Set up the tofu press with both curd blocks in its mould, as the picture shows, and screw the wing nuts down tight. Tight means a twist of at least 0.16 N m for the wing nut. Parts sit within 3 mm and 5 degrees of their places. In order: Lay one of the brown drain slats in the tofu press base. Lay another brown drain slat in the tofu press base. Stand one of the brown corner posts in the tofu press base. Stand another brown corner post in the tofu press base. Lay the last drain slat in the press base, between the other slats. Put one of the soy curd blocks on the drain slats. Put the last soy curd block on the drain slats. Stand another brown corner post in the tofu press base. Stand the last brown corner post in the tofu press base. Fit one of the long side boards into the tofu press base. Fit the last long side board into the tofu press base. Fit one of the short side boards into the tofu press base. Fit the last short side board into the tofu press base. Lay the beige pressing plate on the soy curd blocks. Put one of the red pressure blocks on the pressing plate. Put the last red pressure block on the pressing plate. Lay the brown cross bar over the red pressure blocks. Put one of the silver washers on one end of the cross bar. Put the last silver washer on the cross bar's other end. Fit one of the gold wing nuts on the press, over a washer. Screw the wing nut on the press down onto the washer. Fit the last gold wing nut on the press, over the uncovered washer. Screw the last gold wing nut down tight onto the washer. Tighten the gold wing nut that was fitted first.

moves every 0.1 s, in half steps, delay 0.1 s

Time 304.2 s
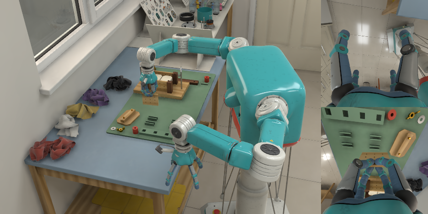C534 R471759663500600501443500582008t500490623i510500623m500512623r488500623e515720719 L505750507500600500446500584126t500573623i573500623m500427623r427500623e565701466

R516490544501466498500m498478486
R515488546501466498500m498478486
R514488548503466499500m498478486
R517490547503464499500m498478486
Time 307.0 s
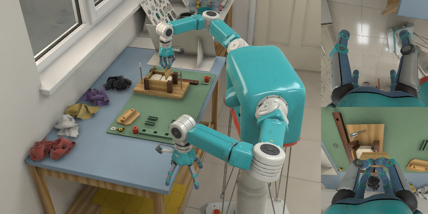C534 R495753720502600506409505459008t500490623i510500622m500512623r488500623e557705753 L505750507500600500446500584126t500573623i573500623m500427623r427500623e565701466

R523494543t499516490m497478486r524499484
R518496534t499516490i480499487m497478486r524499484
R512504523t499516490i480499487m497478486r524499484
R506512511t499516490i480499487m497478486r524499484
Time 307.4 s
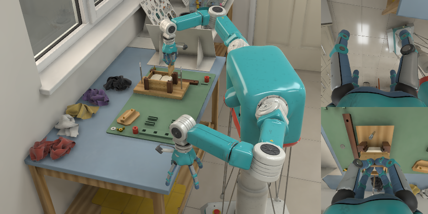C534 R499753727502600506409505459008t500490623i510500622m500512623r488500623e564701754 L505750507500600500446500584126t500573623i573500623m500427623r427500623e565701466

R503514503t499516490i480499487m496478486r524499484
R502512501t499516490i480499487m496478486r524499484
R503508499t499516490i480499487m496478486r524499484
R501506498t499516490i480499487m496478486r524499484
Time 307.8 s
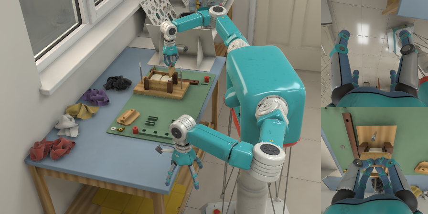C534 R500757728502600506409505459008t500490623i510500622m500512623r488500623e564701754 L505750507500600500446500584126t500573623i573500623m500427623r427500623e565701466

R501504498t499516490i480499487m496478486r524499484
R502502501t499516490i480499487m496478486r524499484
R502502501t499516490i480499487m496478486r524499484
Rt499516490i480499487m496478486r524499484
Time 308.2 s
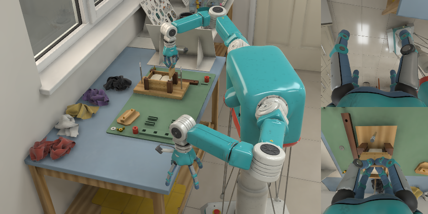C534 R500758728503600506409505459008t500490623i510500622m500512623r488500623e564702754 L505750507500600500446500584126t500573623i573500623m500427623r427500623e565701466

R502500501t499516490m496478486r524499484
R502498501t499516490m496478486r524499484
Rt499516490i481499487m496478486r524499484
Rt499516490i481499487m496478486r524499484
Rt499516490m496478486r524499484
Rt499516490m496478486r524499484
Rt499516490m496478486r524499484
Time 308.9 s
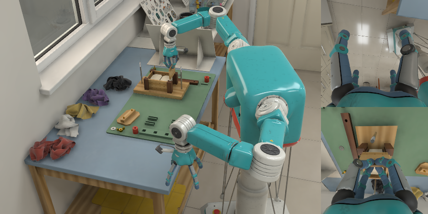C534 R500758728503600506409505459008t500490623i510500622m500512623r488500623e564702754 L505750507500600500446500584126t500573623i573500623m500427623r427500623e565701466

R501496498502498501500t499516490i481499488m496478486r524499484
Rt499516490i481499488m496478486r524499484
R501498498503500499500t499516490i481499488m496478486r524499484
R501498498504500500500t499516490i481499488m496478486r524499484
R501498498t499516490i481499488m496478486r524499484
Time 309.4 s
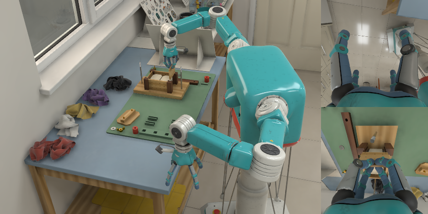C534 R499759727503600508409506459008t500490623i510500622m500512623r488500623e563702754 L505750507500600500446500584126t500573623i573500623m500427623r427500623e565701466

R501498498503500499500t499516490i481499488m496478486r524499484
R503498499t499516490i481499488m496478486r524499484
Rt499516490i481499488m496478486r524499484
Rt499516490i481499488m496478486r524499484
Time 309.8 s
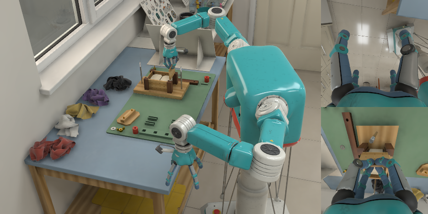C534 R500759727503599510409507459008t500490623i510500622m500512623r488500623e563703754 L505750507500600500446500584126t500573623i573500623m500427623r427500623e565701466

Rt499516490i481499488m496478486r524499484
Rt499516490i481499488m496478486r524499484
Rt499516490i481499488m496478486r524499484
Rt499516490i481499488m496478486r524499484
R500498500t499516490i482499488m496478486r524499484
Rt499516490i482499488m496478486
Rt499516490m495478486
R502498501t499516490m495479486
R502500501t499516491i482499489m495479487r524499484
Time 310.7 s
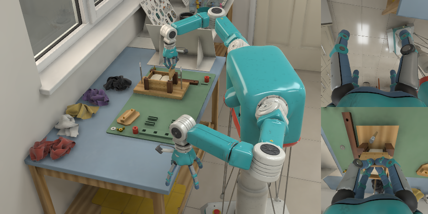C534 R499759727503599510409507459008t500490623i511500622m500512623r488500623e563703754 L505750507500600500446500584126t500573623i573500623m500427623r427500623e565701466

R502500501t499516491i482499489m495479487r524499484
R500500500t499516491i482499489m495479487r524499484
Rt499516490i482499489m495479486r524499484
Rt499516490i482499489m495479487r524499484
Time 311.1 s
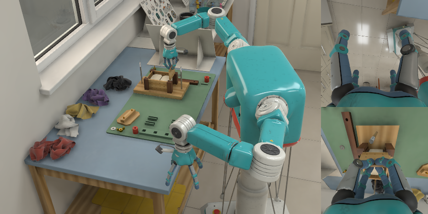C534 R499760727503599510409507459008t500490623i511500622m500512623r488500623e563703754 L505750507500600500446500584126t500573623i573500623m500427623r427500623e565701466

Rt499516490i482499489m495479487r524499484
Rt499516490i482499489m495479487r524499484
Rt499516490i482499489m495479486
Rt499516490i482499489m495479486
R502494501t499516490i482499489m495479486
Rt499516490i482499489m495479486
R502494501t499516490i482499489m495479486r524499483
R502494501t498516490i482499489m495479486r524499483
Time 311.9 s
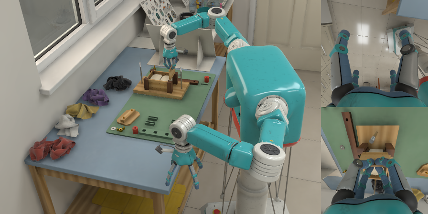C534 R499760727503599510409507459008t500490623i511500622m500512623r488500623e563703754 L505750507500600500446500584126t500573623i573500623m500427623r427500623e565701466

Rt498516490i482499489m495479486
Rt498516490i482499489m495479487r524499484
R502496501t498516490i482499489m495479487r524499484
Rt498516490i482499489m495479486
Rt498516490i483499489m495479486
Rt498516490i483499489m495479486
Rt498516490i483499490m495479487r524499484
R502498501t498516490i483499490m495479487r524499484
R502500501t498516490i483499490m495479487r524499484
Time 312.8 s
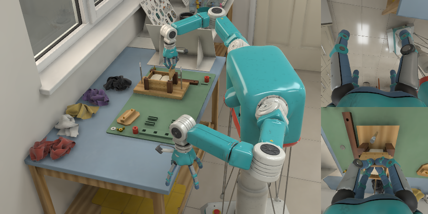C534 R499759728503599510409507459008t500490623i511500622m500512623r489500623e563703754 L505750507500600500446500584126t500573623i573500623m500427623r427500623e565701466

R502502501t498516490i483499490m495479487r524499484
Rt498516490i483499490m495479487r524499484
R501498498t498516490i483499490m495479487r524499484
R501498498t498516490i483499490m495479487r524499484
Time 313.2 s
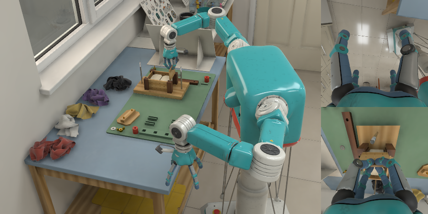C534 R500760728503599510409507459008t500490623i511500622m500512623r489500623e563703754 L505750507500600500446500584126t500573623i573500623m500427623r427500623e565701466

R501498498t498516490i483499490m495479487r524499484
R501498498t498516490i483499490m495479487r524499484
Rt498516490i483499490m495479487r524499484
Rt498516490i483499490m495479487r524499484
R500496500t498516490i483499490m495479487r524499484
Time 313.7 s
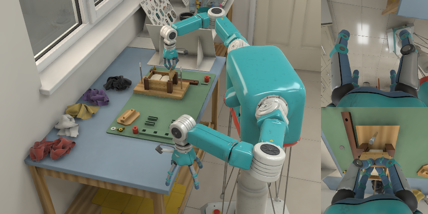C534 R499761727503599510409507459008t500490623i511500622m500511623r489500623e563703754 L505750507500600500446500584126t500573623i573500623m500427623r427500623e565701466

Rt498516490i483499490m495479487r524499484
Rt498516490i483499490m495479487r524499484
Rt498516490i483499490m495479487r524499484
Rt498516490i483499490m494479487r524499483
R503500499t498516490i483499490m494479487r525499483
R503504499t498516490i483499490m494479487r524499483
R502504501t498516490i483499490m494479487r524499483
R502502501t498516490i483499490m494479487r524499483
